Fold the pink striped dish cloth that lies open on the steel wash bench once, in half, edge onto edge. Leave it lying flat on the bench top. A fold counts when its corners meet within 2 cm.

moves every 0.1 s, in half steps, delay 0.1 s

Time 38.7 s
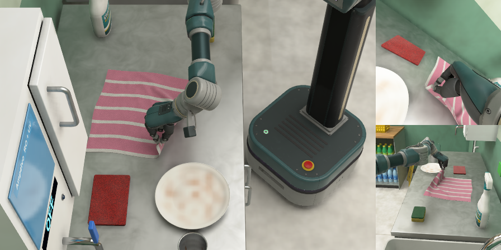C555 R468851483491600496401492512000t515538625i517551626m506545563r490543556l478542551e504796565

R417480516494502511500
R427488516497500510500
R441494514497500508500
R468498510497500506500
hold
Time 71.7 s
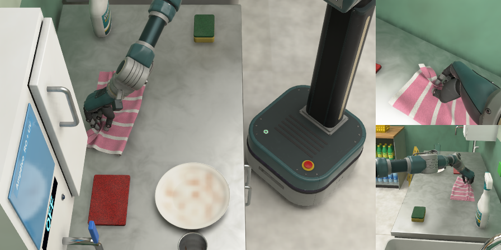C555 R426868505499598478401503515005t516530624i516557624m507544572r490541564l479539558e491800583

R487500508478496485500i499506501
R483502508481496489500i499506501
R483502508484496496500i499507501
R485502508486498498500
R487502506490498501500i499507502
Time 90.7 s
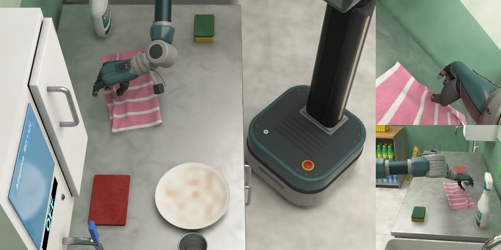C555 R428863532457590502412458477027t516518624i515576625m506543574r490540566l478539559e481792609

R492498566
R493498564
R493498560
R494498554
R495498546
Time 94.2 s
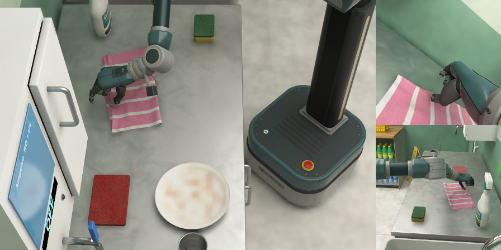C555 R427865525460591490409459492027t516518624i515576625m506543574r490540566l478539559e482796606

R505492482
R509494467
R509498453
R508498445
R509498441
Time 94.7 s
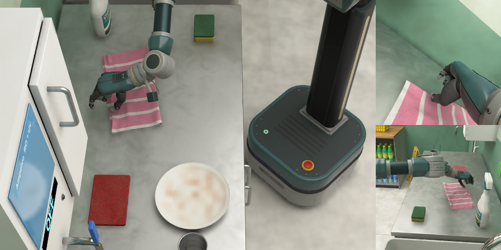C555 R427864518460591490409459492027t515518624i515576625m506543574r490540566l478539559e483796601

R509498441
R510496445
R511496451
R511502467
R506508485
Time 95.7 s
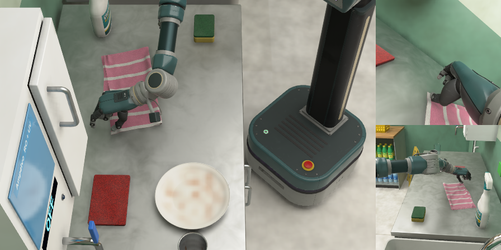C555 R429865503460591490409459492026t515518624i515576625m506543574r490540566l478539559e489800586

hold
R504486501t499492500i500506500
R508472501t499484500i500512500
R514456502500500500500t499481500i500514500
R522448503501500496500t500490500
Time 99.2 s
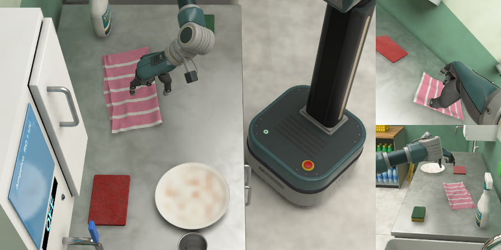C555 R464834509485599499402485491049t515503624i515591625m506543574r490540566l478539559e487778594

hold
hold
hold
hold
hold
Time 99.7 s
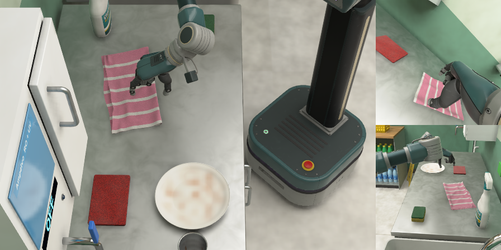C555 R464834509485599499402485491049t515503624i515591625m506543574r490540566l478539559e487778594

done
